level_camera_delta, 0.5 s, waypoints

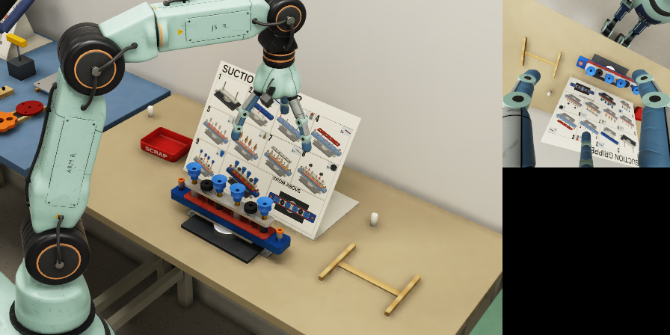R 64 781 1239, 0 100 0, -71 0 71, 142, tips 0 -82 147, 71 41 147, -71 41 147. Base. Camera 1966, 1 58 82, 100 -2 0

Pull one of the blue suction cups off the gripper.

R501500501500500500500 B562536410
